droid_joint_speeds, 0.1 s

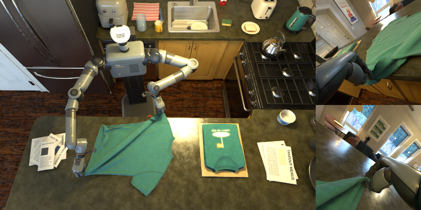R joints 74 51 -77 37 -117 28 -140, 834 -386 91, 35 -11 -93, 88 -29 37, 0, tips 16 34 124, 24 51 125, 6 49 125, -14 43 57. L joints 30 79 -40 144 -149 89 -85, 425 198 57, 17 0 -98, -89 -42 -16, 0, tips 11 -48 120, 22 -35 118, 6 -64 126, -13 -48 119. Torso joints 691. Base. Camera 1079 116 1459, -45 5 -89, 14 99 -1

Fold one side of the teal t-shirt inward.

[-0.06, -0.35, 0.04, -0.55, -0.02, -0.26, -0.04, 1.00, 0.000, 0.000, 0.000, 0.000, 0.000, 0.000, 0.000, 0.000, 0.000, 0.000, 0.000, 0.000, 0.00, -0.01, 0.00, 0.00, 0.00, 0.01, 0.00, 1.00, 0.000, 0.000, 0.000, 0.000, 0.000, 0.000, 0.000, 0.000, 0.000, 0.000, 0.000, 0.000, 0.000, 0.000, 0.000, 0.00]
